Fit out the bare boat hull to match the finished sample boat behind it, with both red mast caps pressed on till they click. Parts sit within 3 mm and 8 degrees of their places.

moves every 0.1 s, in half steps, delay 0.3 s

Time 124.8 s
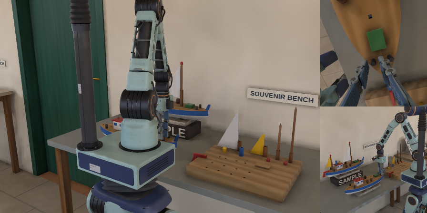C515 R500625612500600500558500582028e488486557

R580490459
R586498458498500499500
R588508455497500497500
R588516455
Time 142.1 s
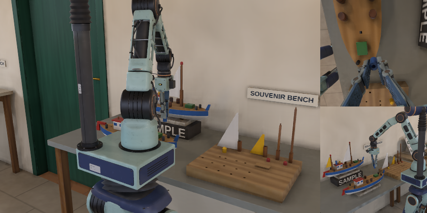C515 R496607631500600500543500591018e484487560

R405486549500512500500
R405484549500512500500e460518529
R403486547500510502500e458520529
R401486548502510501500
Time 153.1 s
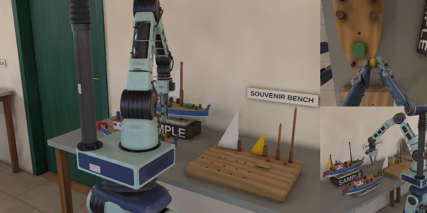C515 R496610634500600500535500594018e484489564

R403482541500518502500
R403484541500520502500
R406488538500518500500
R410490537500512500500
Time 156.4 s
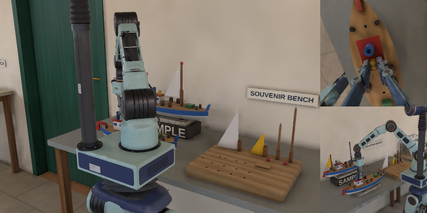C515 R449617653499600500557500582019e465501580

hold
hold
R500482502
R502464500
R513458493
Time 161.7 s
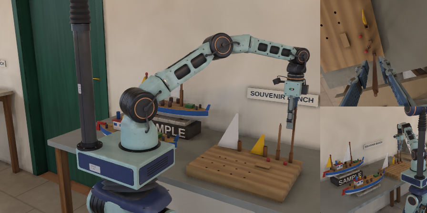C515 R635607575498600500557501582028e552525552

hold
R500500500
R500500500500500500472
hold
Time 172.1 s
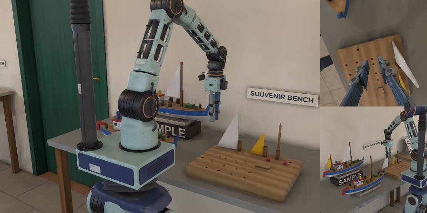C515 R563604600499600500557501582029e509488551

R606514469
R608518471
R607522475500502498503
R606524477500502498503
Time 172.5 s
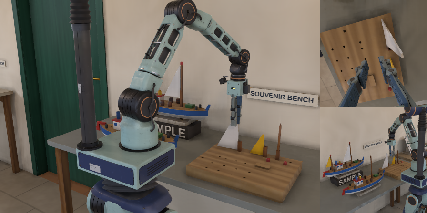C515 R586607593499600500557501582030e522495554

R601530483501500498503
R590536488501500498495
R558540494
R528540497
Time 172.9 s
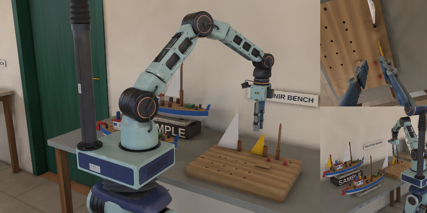C515 R609612587498600500558501582033e538508555

R509524502
R502510501
R500502500
R500502500500500500500
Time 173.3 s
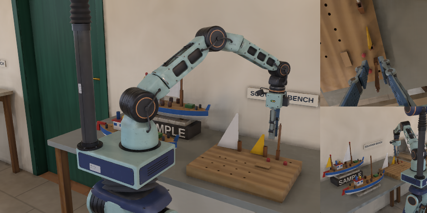C515 R620620586498600500557501582028e545517556

R500500500
hold
hold
R512512491
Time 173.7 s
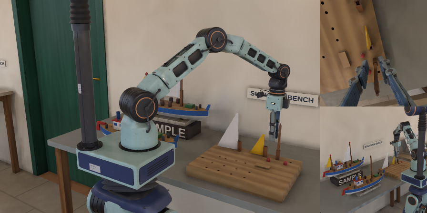C515 R620621586499600500557500582028e545517556

R524526482
R526536479
R519534485
R509520494
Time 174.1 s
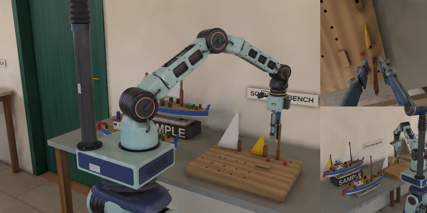C515 R622623584499600500557500582028e547519555

hold
hold
R500500500500502500472
hold
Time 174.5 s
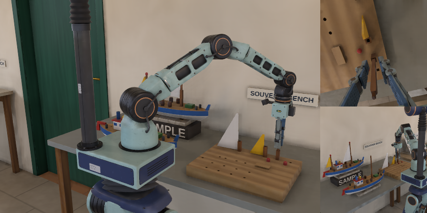C515 R625628582499600500557500582028e550523554

hold
hold
hold
hold
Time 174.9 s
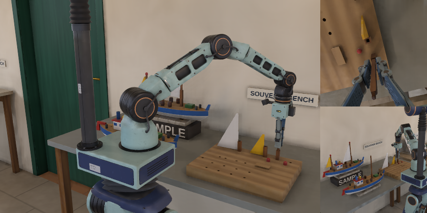C515 R625628582499600500558500581008e550523554

hold
hold
R500484500e491492504
R498466500
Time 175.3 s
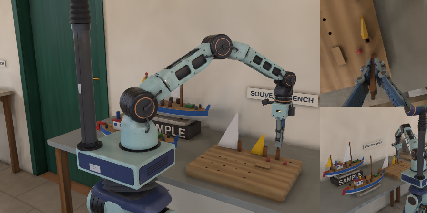C515 R625628582499600500558500581007e550523554

R496450501
R491446496
R468446489
R441446486
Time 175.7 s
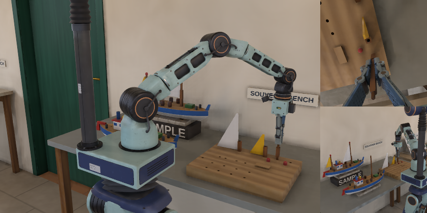C515 R624622582499600501558500581007e548520555

R418448486
R406456489
R399464492
R394468496
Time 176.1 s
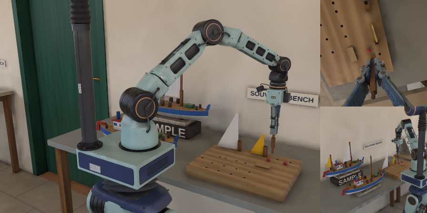C515 R613610580500600501558499581007e537505551

R391470501
R394474504
R391474511
R392474515
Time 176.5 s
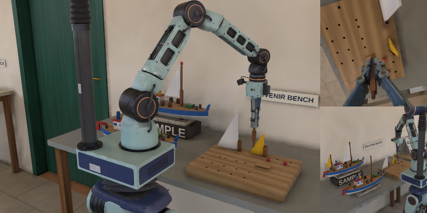C515 R590603579500600501558499581007e520491546

R391476519
R394478521
R395478524
R397478526
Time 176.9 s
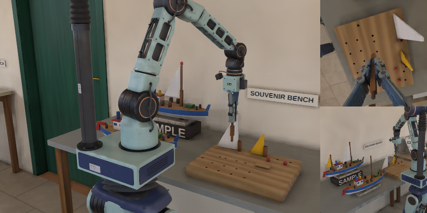C515 R567597581500600501558499581007e504483540

R396478530
R396478530
R395478533
R397480534500498502500
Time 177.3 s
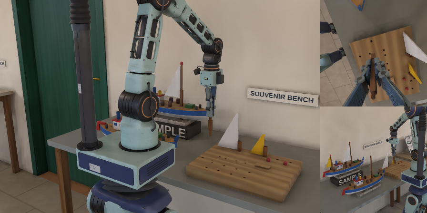C515 R545593587500600501558500581007e491479533

R397480540
R397482542
R398484546
R401484548
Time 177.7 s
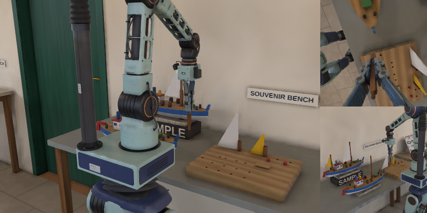C515 R522588594500600500558500582007e483477527

R401484550
R402486552
R404486553
R408486554
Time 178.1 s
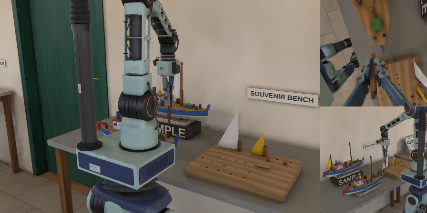C515 R501585604500600500558500582007e481477527

R409486556
R410488560
R412490561
R415492563
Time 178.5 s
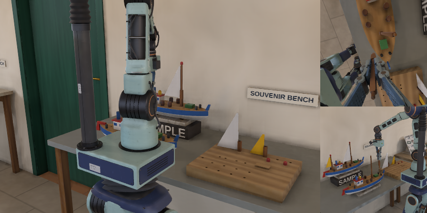C515 R480581616500600500558500582007e481478535

R414494567
R415498571
R417500572
R422504575e472538579
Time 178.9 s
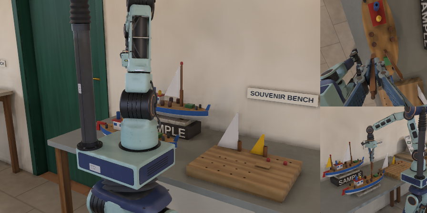C515 R461579630499600500558500582007e481482549

R425510581
R428518582
R438530582
R444542580
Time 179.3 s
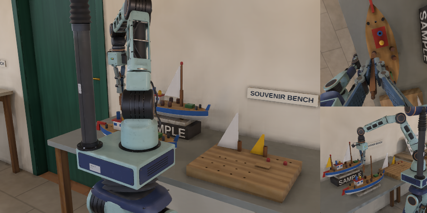C515 R444580646499600500557501582007e476490567

R459560568
R471572550
R486564528
R499548511
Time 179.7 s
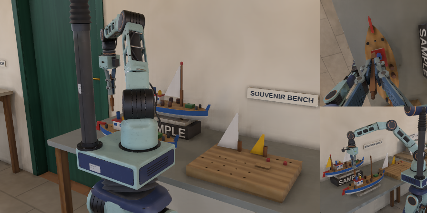C515 R432589663499600499558501582007e468505584

R502524501
R502510500500500500500
R502504500
hold
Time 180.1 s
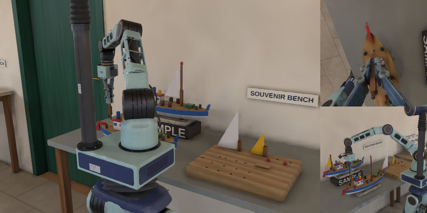C515 R430600667499600501557500582007e467510589

hold
hold
R500512500
R500524500
R500532500
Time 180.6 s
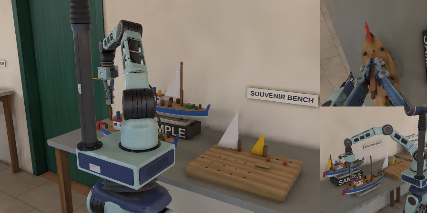C515 R430600667499600500557500582007e467510589

R500532502
R500524500
R500514500
R500508500
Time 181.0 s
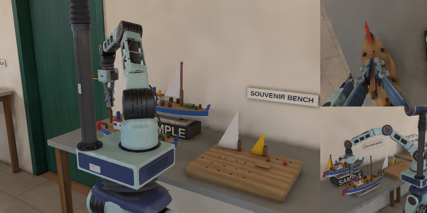C515 R430606667499600500557501582007e467512590

R500508500
R500510500
R500510500
hold
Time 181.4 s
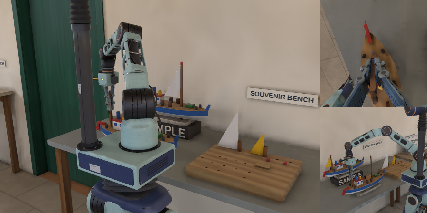C515 R430609667499600500557500582007e467513591

hold
hold
R500510500
R500520500
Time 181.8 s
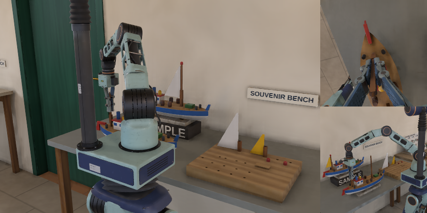C515 R430610667499600500557500582007e466513591

R500524500
R500520500
R500516500
R500512500
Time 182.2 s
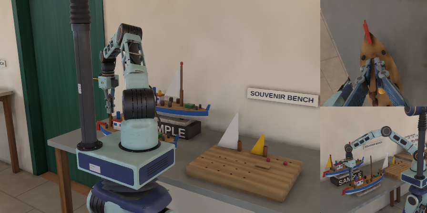C515 R430614667499600500557501582007e466514592

hold
hold
R500504500500500500515
hold
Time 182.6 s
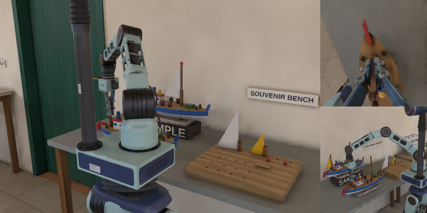C515 R430616667499600500557500582007e466515592

hold
hold
hold
hold
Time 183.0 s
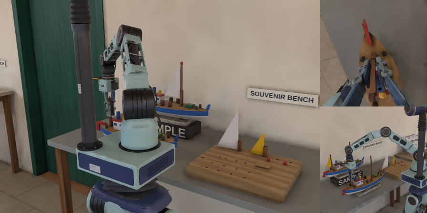C515 R430616667499600500557500582022e466515593

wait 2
R507484494
R516468488
R527454483
R536450479
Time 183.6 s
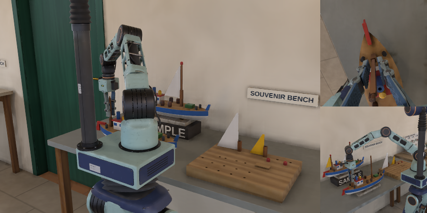C515 R431615666499600500557500582022e467514592

R554458476
R573470471
R589478467
R596480463
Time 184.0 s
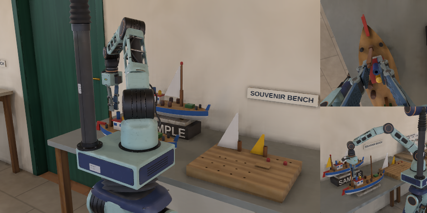C515 R439606662499600501557500582022e472506585

R600484464
R601486466
R599486467
R601486466498500499504
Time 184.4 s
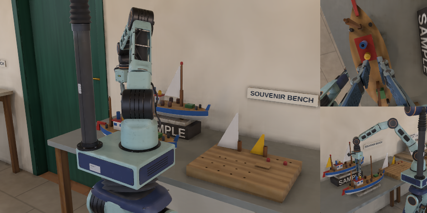C515 R459601654499600501557500582022e482497576

R600486464
R603488466
R605488465500500498497
R603488466
